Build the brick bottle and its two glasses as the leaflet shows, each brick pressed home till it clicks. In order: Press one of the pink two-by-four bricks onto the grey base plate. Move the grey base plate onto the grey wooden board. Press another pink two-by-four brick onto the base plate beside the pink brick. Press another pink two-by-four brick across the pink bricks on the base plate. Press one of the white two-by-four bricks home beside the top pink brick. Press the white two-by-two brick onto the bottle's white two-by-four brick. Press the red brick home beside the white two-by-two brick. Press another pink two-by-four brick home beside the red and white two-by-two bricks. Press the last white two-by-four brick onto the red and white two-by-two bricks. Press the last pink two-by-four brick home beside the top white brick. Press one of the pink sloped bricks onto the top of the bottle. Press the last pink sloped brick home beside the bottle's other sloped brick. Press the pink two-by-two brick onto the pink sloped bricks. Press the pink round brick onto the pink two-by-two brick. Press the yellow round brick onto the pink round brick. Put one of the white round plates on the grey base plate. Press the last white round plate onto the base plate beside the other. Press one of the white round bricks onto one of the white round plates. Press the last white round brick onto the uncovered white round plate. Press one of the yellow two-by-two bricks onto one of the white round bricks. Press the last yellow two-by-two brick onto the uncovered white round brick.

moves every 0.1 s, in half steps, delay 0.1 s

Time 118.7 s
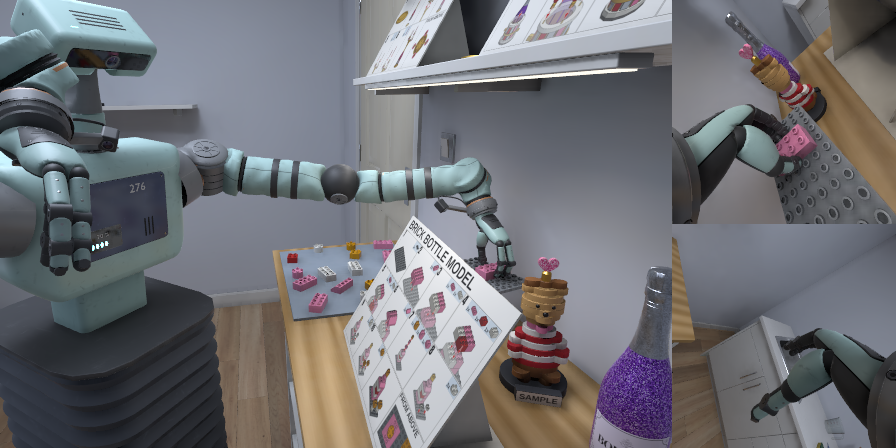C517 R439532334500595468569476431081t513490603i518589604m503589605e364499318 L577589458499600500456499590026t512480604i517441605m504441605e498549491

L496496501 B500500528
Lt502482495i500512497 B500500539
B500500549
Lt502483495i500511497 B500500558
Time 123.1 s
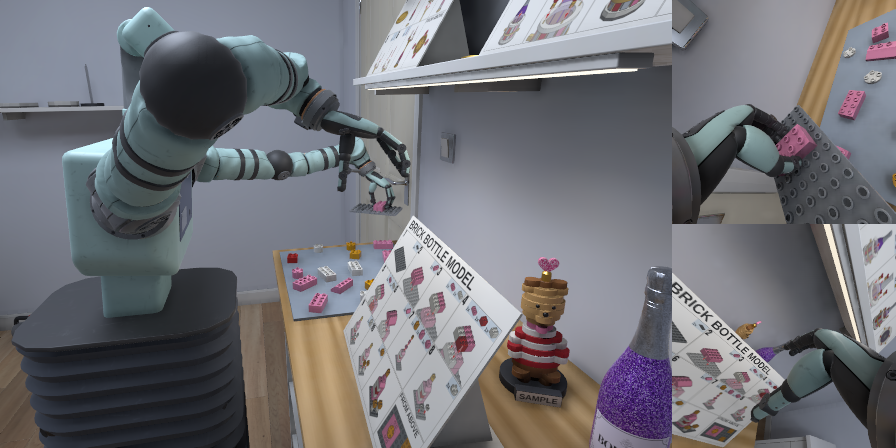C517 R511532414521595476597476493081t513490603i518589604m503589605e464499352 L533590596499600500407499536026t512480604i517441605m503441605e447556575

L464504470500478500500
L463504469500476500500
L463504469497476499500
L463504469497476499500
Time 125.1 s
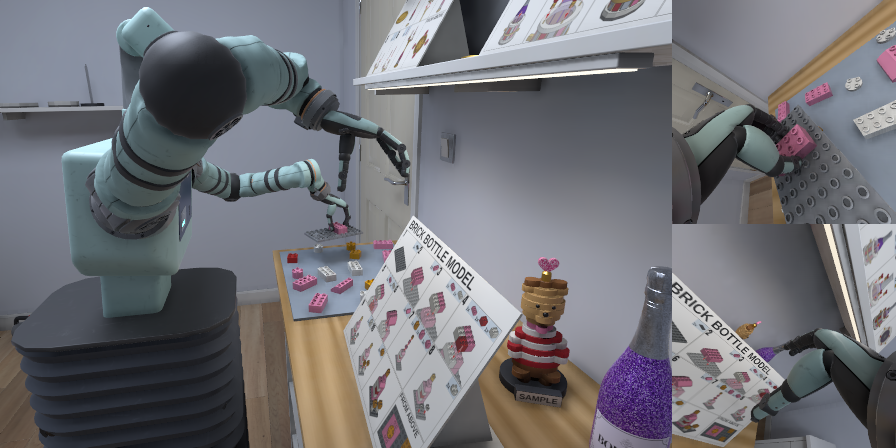C517 R510532414521595476597476492081t513490603i518589604m503589605e464499353 L497599566500600500415500447026t512480604i517441605m503441605e411570587

L469520473498478501500
L472532474498486501500
L472542474
L479538482
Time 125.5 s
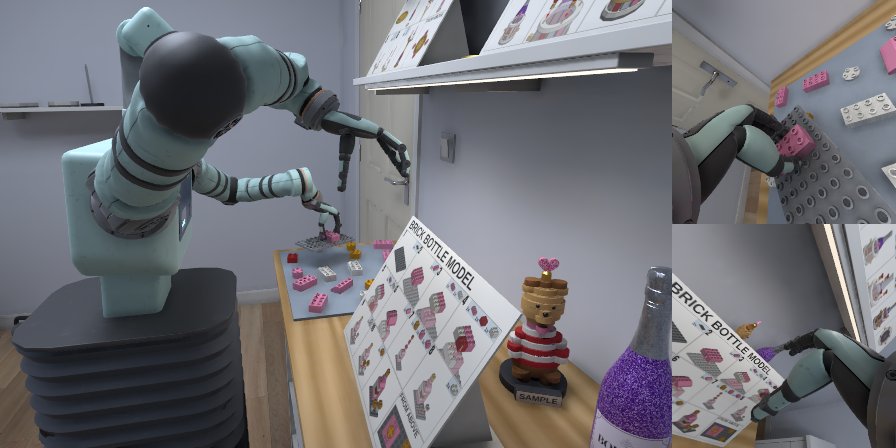C517 R511532414521595476597476492081t513490603i518589604m503589605e464499353 L490606560500600499423499437026t512480604i517441605m503441605e409575586

L486528490
L492514496
hold
hold
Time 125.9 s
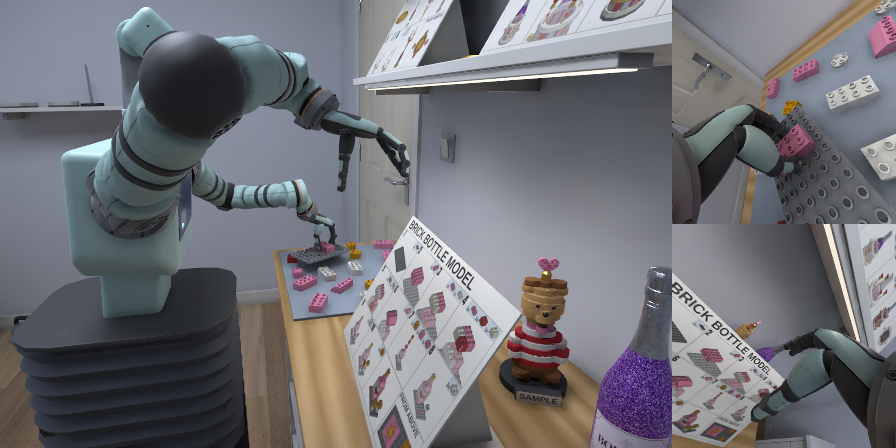C517 R510532414521595476597476492081t513490603i518589604m503589605e464499353 L488611558500600499423499437026t512480604i517441605m503441605e407577585

hold
hold
hold
L498498501
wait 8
L500508500
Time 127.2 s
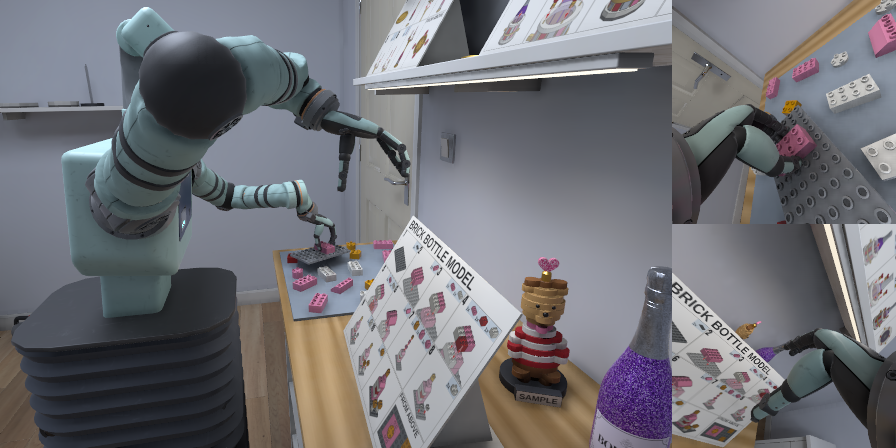C517 R510532414521595476597476492081t513490603i518589604m503589605e464499353 L488612559499600499423499437026t512480604i517441605m503441605e407577585

L500520500503498501500t500482495i500511497
L500524500
L500522500
L497518499
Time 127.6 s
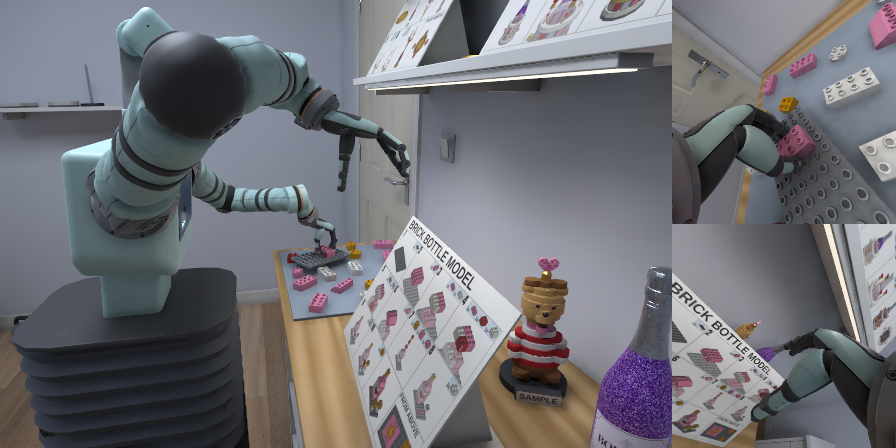C517 R511532414521595476597476492081t513490603i518589604m503589605e464499353 L488616559499600500423499436026t511480604i518441605m503440605e407579584

L497512499
L497508499
L497504499
L499502498
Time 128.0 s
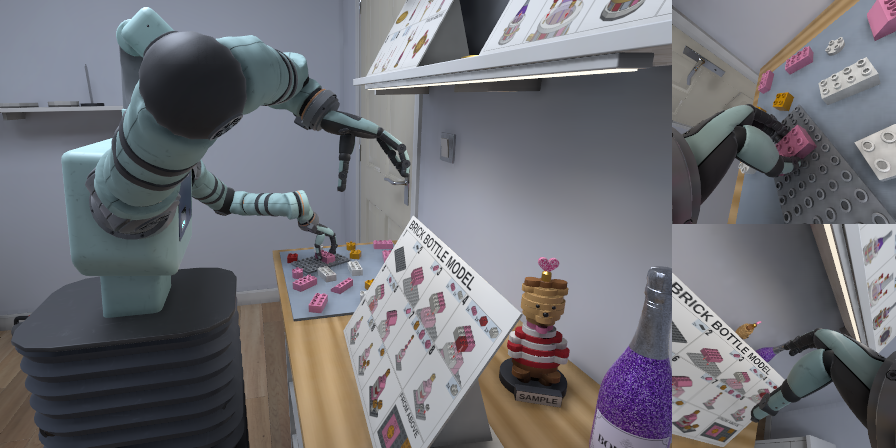C517 R510532414521595476597476492081t513490603i518589604m503589605e464499353 L488620559499600500423499436026t511480604i518441605m503440605e406580583

L500502500
Lt503482495i500512497
Lt503485496i500509498
Lt503486497m500505499
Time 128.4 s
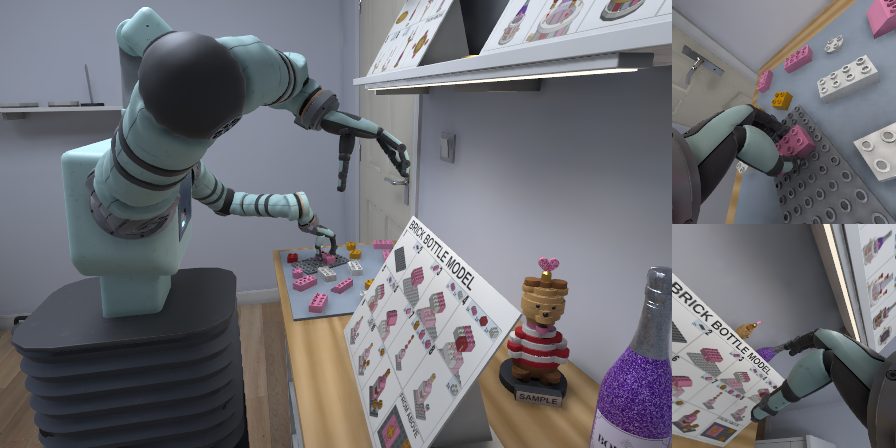C517 R510532414521595476597476492081t513490603i518589604m503589605e464499353 L489620559499600500423499436022t512477604i518444605m503442605e406580583

Lt502487497i499508498
Lt502491498i499506499m500503499
Lt500497499i500502499m500501499
Lt500501500i501500500m500499500
Lt500502500i501498500m500498500
Lt500504500i500496500m500496500
Lt501508500i500492500m500492500
Lt501513500i499487500m500488500
